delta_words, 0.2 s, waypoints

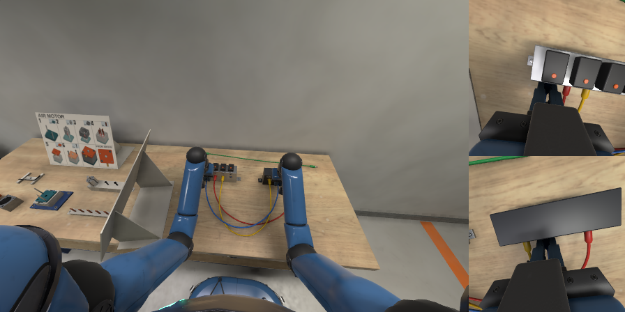R 218 665 451, 3 97 24, 100 0 -9, 13. L -140 666 481, 3 97 23, 100 -1 -9, 13. Base. Camera 724, 0 72 69, 100 0 0

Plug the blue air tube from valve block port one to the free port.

R right 1 away 10 tipaway 2 close 12 L right 1 away 12 tipaway 2 close 13 B501500500
